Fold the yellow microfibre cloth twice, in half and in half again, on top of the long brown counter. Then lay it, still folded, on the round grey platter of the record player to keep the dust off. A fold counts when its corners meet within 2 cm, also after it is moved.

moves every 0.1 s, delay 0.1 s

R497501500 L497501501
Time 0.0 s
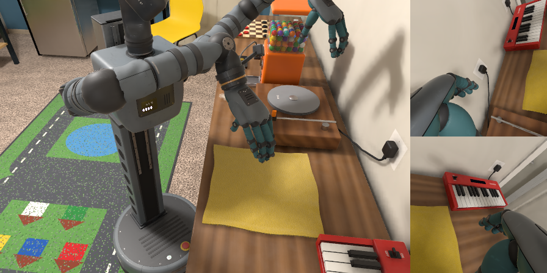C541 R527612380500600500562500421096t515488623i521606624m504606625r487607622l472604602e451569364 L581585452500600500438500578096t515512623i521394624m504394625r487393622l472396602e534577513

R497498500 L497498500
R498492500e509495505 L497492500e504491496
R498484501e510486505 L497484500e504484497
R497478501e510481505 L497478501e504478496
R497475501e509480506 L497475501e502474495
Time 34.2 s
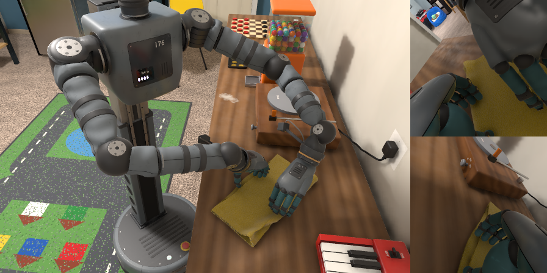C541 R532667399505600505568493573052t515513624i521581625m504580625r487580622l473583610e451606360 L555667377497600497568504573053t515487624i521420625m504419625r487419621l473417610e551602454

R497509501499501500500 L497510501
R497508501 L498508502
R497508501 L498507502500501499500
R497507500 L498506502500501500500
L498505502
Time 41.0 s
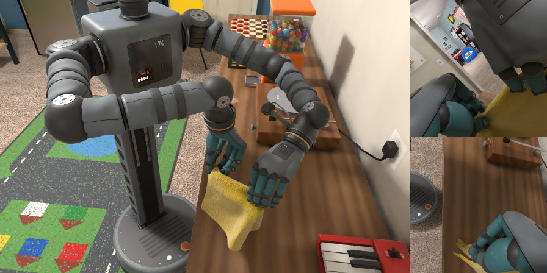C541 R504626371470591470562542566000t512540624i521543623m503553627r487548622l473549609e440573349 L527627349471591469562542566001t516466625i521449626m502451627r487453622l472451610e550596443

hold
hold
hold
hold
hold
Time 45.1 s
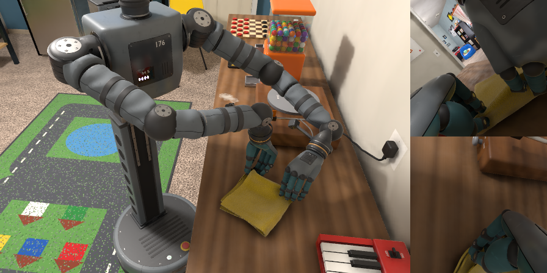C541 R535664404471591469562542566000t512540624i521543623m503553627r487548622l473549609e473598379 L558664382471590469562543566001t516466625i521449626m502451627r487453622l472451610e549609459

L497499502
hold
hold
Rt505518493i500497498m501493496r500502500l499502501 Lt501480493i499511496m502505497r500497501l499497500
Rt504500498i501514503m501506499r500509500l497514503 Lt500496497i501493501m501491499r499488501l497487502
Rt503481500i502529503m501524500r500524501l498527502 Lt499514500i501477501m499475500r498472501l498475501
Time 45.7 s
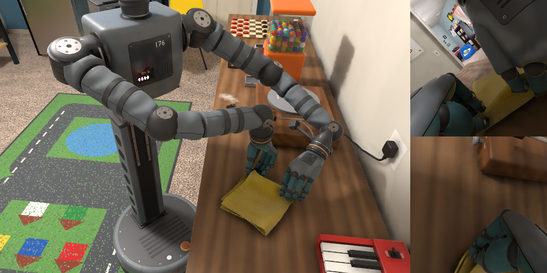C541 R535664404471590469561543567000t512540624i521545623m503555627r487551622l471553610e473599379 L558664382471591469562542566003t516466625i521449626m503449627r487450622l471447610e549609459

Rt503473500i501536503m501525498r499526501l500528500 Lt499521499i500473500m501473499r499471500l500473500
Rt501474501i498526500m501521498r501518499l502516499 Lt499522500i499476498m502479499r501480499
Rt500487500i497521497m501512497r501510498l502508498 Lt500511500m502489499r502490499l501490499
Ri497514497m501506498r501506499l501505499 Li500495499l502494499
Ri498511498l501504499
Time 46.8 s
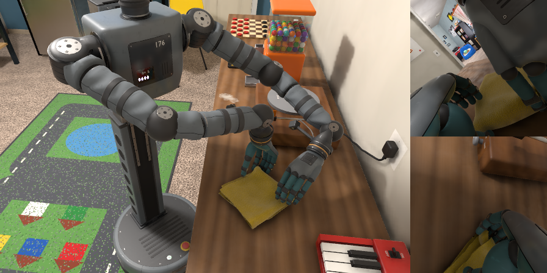C541 R535664404471591469561542567057t515513624i521584625m504586625r487581622l473583609e472599379 L558664382471591470562542566053t515487625i521419625m504419625r488419622l472417610e549609459

R497490501506500493500i499501501m501492500 L499492503506500493500
R497485500509500491500m501492499 L499488504509499491500
R493479494512501490500 L499480503511497489500
R486474486513501489500m502493499 L498473502513495488500
R478473476512501489500 L498471501513491490500
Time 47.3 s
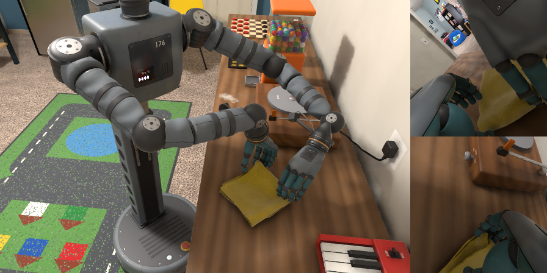C541 R535656403486598484567521571053t515513624i521580625m504581626r487581622l473583609e461600365 L560658384487598484565521573053t515487625i521419625m504419625r488419622l472417610e553600465

R472477468510502491500 L498472500511485492500
R469482463507502494500 L497477500509480494500e505481505
R468485461505502495500 L497482500507476497500e504483505
R468489462504503496500m501494498 L498486500506473498500
R470492463504503497500i499505500 L497490500506472499500
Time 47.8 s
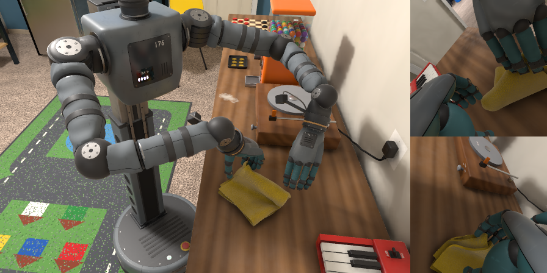C541 R520645385501600499571500570052t515513624i521579626m504581626r487581622l473583609e435601351 L560645384501600501537499593053t515487625i521419625m504419625r488419622l472417610e556589470

R473494465503502498500e477497493 L497493500505471499500
R475496468502502499500e481495495 L498495500504470500500
R477497470502503498500 L498496500504470501500
R478498472502503498500i499506500 L498498500504471501500
R480498474501502499500 L497499499503471501500
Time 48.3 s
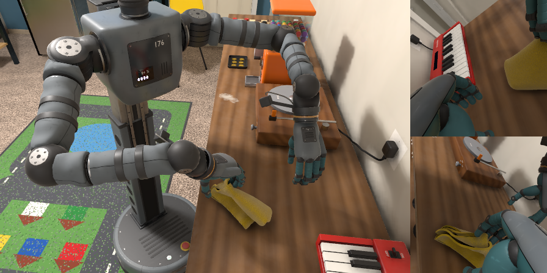C541 R506642367506600504574493567052t515513624i521580626m504580625r487581622l473583609e418600348 L560642384499600510483490598053t515487625i521419625m504419625r488419622l472417610e557586470

R481498476501502499500 L497500499503471501500
R483499477502503499500 L498501500503471502500
R484500479502503499500 L498501500503470502500
R485499481501502498500 L498502500503470502500
R486499482500502498500m502496500 L498503500502471502500
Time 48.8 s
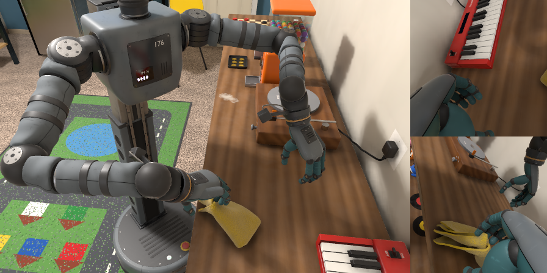C541 R497641353509599507577489563052t515513624i521581626m504579625r487581622l473583609e410600348 L560642384489599512430483569053t515487625i521419625m504419625r488419622l472417610e557587463

R487500484501502499500i499504499 L498504501502472502500
R489501487 L499504501502473503500e497503481
R491500489500501499500 L498504500501474503500e497502483
R492500491500501499500m501497500 L498504501500477502500
R493500494i498503500 L498504501500480502500
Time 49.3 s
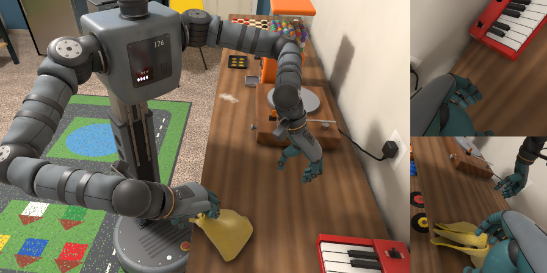C541 R492641346511599508578487561053t515513624i521582625m504579625r487581622l473583609e406599349 L560644384480598507407478530053t515487625i521419625m504419625r488419622l472417610e555588455

R495500496500501500500 L498504501501483502500
R496500497m501498499 L498504501501485501500
R497501498i498502500 L498503501500488501500
Ri498501501 L498503501500490501500
R498500500501500499500 L498502501500493501500
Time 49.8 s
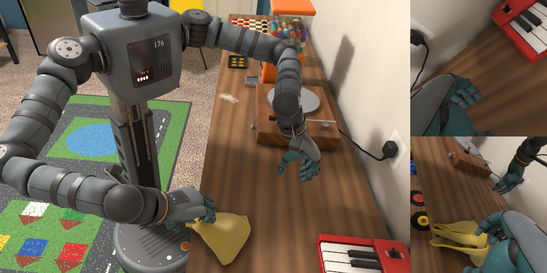C541 R491641344511599508579487560053t515513624i521582625m504579625r487581622l473583609e405599349 L560646384476597501403476502053t515487625i521419625m504419625r488419622l472417610e554590451

Rm501498500 L498501500500496500500
Ri498500500m501499500 L498500500500498500500
hold
Ri498499500
hold
Ri499499500
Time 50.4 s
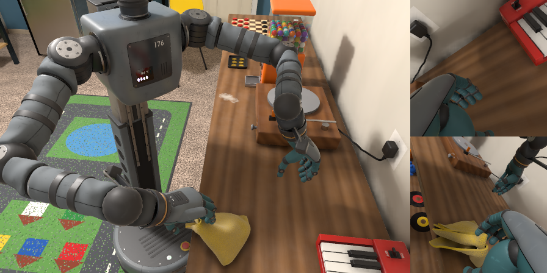C541 R491641344511599509579486560052t515513624i521581625m504578625r487581622l473583609e405599349 L560646384475597500403475496053t515487625i521419625m504419625r488419622l472417610e554590451

Rm501500499
Ri499498499
Rt500503500i499497500m501496500r500496500l500498500
R499500502t500505500i500495500m500496500r500495500l500496500
R500500502t500505500i500495500m500496500r500495500
R500501502t500505500i500495500m500495500r500495500l500496500
R500501502t500504500i500494500m500495500r500495500l500496500
R500500503t500504500i499494500m500496500r500495500l500496500
R500500503t500504500i499494500m501495500r500494500l500496500
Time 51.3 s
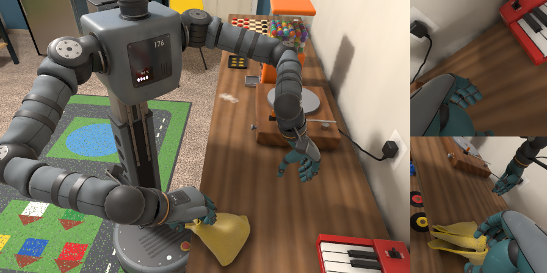C541 R492641345511599509579486560038t515520624i522574626m503571625r487572622l473576609e406600349 L560646384475597500403475496053t515487625i521419625m504419625r488419622l472417610e554590451

R500500502t500504500i499494500m501495500r500495500l500496500
R500500502t500504500i500493499m501496500r500494500l500496500
R500500502t500504500i500493499m500495500r500494500l500496500
R500500502t500504500i500493500m500495500r500494500l500495500
R500500502t500505500m500496500r500494500l500495500
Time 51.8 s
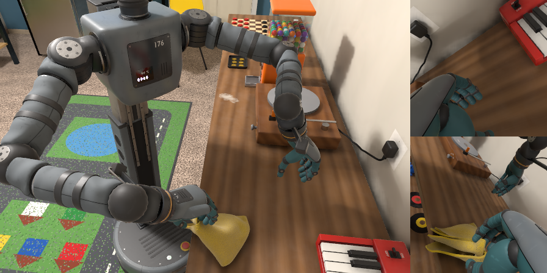C541 R493641346511599509579486560024t515525624i522566625m504563625r487564622l472570609e407600348 L560646384475597500403475496053t515487625i521419625m504419625r488419622l472417610e554590451

R499501502t499505500i499494500m500496500r500494500l500495500
R499501502t499505500i499493499m500495500r500494500l500495500
R500501502t500505500i499493499r500494500l500494500
R500500502t500505500i500493499m500495500r500494500l500494500e513498498
R500500502t500505500i500494500m500496501r500494500l500494500
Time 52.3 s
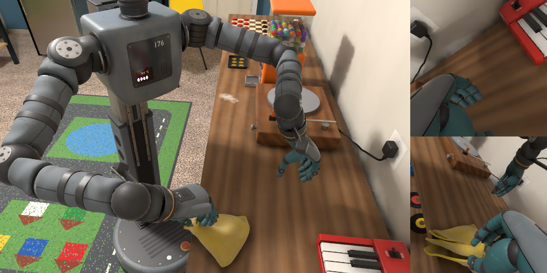C541 R494641346511599509579486560010t515533625i521558626m504556625r487554622l472562609e408599348 L560646384475597500403475496053t515487625i521419625m504419625r488419622l472417610e554590451

R500500502t500505500i500494500m500496501r500494500l500494500
R500500503t500506500i500493499m500495500l500494500
Rt500506499i500492498m500494499r500497499l500494500
Rt500508499l501494500
Rt500506498i499498499m501497498
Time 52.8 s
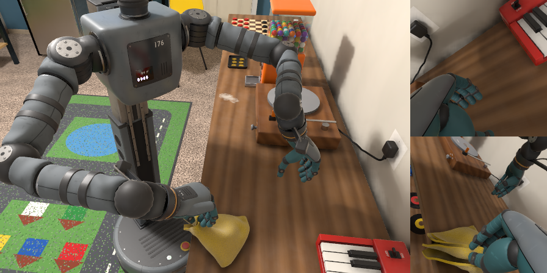C541 R495641347511599509579486560000t515536625i522551626m503551626r487547622l472553610e408599348 L560647384475597500403475496053t515487625i521419625m504419625r488419622l472417610e554590451

Rt501513496i499496498m501496497
Rt502520493i498492497m501493497
Rt502522492i498490496m501492496
Lt500502500i500497500m500497500r500497500l500497500
R499497501499501500500 L497498501499501499500t500508500i500492500m500492500r500491500l501494500
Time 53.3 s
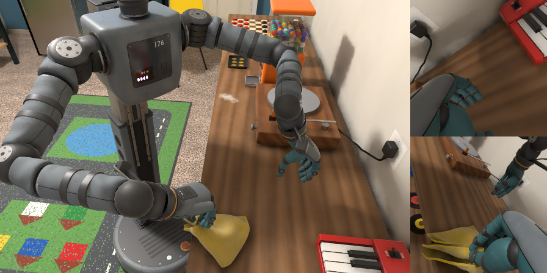C541 R495641347511599509579486560000t515540625i520548625m503552627r487547621l473549610e408599348 L560646384475597500403475496053t515487625i521419625m504419625r488419622l472417610e554590451

R500494501i500492497 L497495501t500513500i500487500m500487500r500486500l501491498
R501491502 L497493502498501499500t500516500i500485500m500484500r500484499l500489496
R501488503500501501500 L497492502497502499500i500489500m500489500l499490496
R503485503500502501500 L498490502496503498500
R504483503499503501500 L498488503494504497500
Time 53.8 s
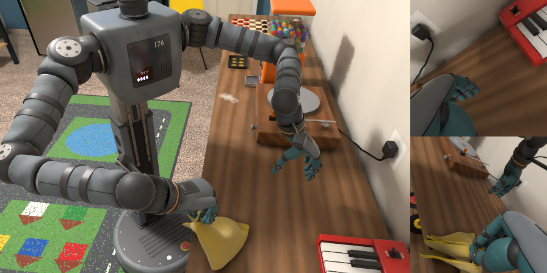C541 R496636348510599507580487558000t515540625i521548625m503553627r487547621l473549610e409597347 L560643384477597497403477500089t515505625i521401625m504401626r488401621l472402606e555589454

R505482504499504501500 L498488504493505497500
R506481504499504501500 L498488505492506498500
R507482504499505501500 L499488504490507498500
R507482504499507501500 L500488504490507498500
R507484503499508501500 L500490504489507498500
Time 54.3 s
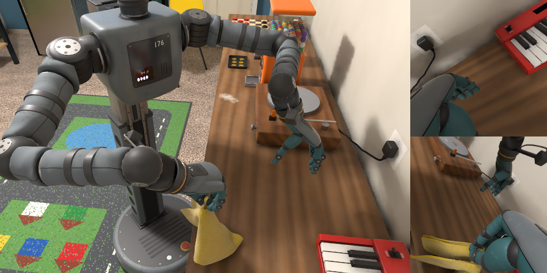C541 R501626349508600505585490552000t515540625i521548625m503553627r487547621l473549610e412592346 L560636385480597483403482514090t515506625i521401625m504401626r488400621l472401605e557587465

R507486503499508501500 L501491504489507499500
R508487503499508501500 L501493505489508500500
R508488502499509501500 L501493504489508500500
R508490503500510501500 L502495504489507500500
R508490503500511501500e517491499 L501496504489507501500
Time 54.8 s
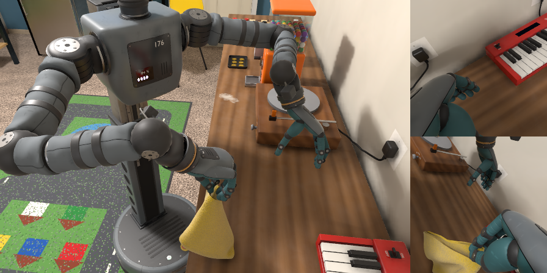C541 R506618350506600502593493537000t515540625i521548625m503553627r487547621l473549610e416588345 L562632387477591466406488532090t515506625i521401625m504401626r488400621l472401605e556587480

R508491502499511501500e518489499 L502496504488508502500
R508492502499512501500 L502496503488508502500
R508493503500513501500 L502498503489507502500
R509493503500513501500 L501498503490507503500
R508495502500513501500 L501499503490507503500
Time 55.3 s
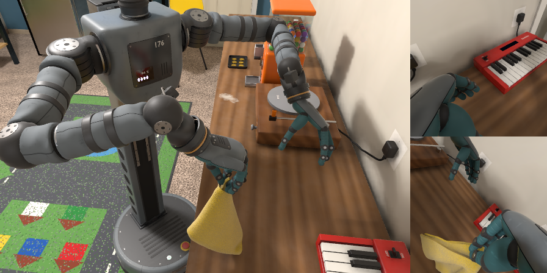C541 R512613352504600500599496515000t515540625i521548625m503553627r487547621l473549610e420583344 L564630388468582452412493547090t515506625i521401625m504401626r488400621l472401605e553586492

R508496502500514501500 L501500502490507503500
R508496502500514501500 L500500502491507503500
R508496503500513501500 L499500502492506503500
R507497503500513501500 L498500501492506504500
R507497502500514500500 L498500501493506504500
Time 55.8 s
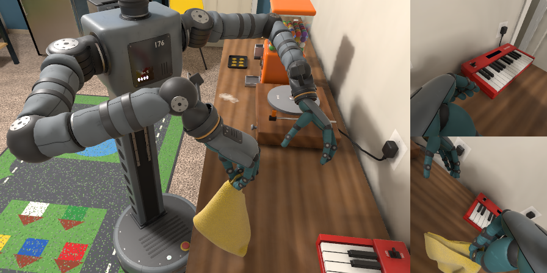C541 R517611352501600500599499489000t515540625i521548625m503553627r487547621l473549610e426580345 L565629389456570444419497559090t515506625i521401625m504401626r488400621l472401605e551585497

R507498502500514500500 L498500501494505503500
R507498502500514500500 L498500500494504503500
R507498502500514500500 L499501500494504503500
R506499502500513501500 L499501500495504503500
R506499503500513500500 L499500500495503503500e503508491
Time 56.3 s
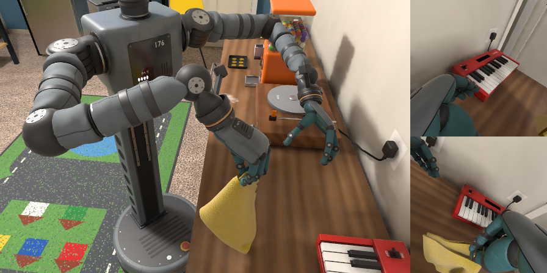C541 R522610353501600499593499463000t515540625i521548625m503553627r487547621l473549610e433577346 L567629389446560440425499566090t515506625i521401625m504401626r488400621l472401605e551587497

R506499502500513500500 L498500500496503503500
R505500502500512500500 L498499500496503502500
R505500502500511500500e521494508 L498501500497503502500
R504500502500510500500 L498500500497502502500
R503499502500510500500 L498500500497502502500
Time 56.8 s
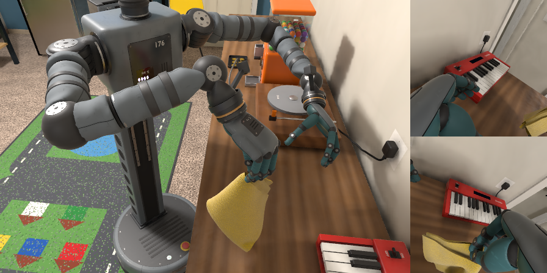C541 R527609354500600499582500443000t514540625i521548625m503553627r487547621l473549610e440574348 L567629389440552439429500570090t515506625i521401625m504401626r488400621l472401605e551589496

R502500502500509500500 L498501500498502501500
R503500502500507500500 L498500500499501501500
R502500501500506500500 L498500500499501501500
R501500501500506500500 L498500500499501501500
R500500501500505500500 L497501501499501501500
